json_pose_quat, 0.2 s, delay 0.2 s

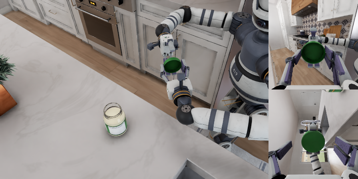R 420 89 158, 0 100 0, 0 0 -100, 120. L 422 112 159, 0 -100 0, -100 0 0, 70. Camera 572 745 762, 1 -67 -75, -99 8 -9
{"right": {"position": [0.420, 0.089, 0.158], "rotation": [0.708, -0.707, -0.001, 0.001], "gripper": 0.120}, "left": {"position": [0.422, 0.112, 0.159], "rotation": [0.499, 0.500, -0.501, 0.499], "gripper": 0.070}}

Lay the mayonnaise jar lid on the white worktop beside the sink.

{"right": {"position": [0.414, 0.068, 0.160]}, "left": {"position": [0.422, 0.124, 0.160], "gripper": 0.061}}
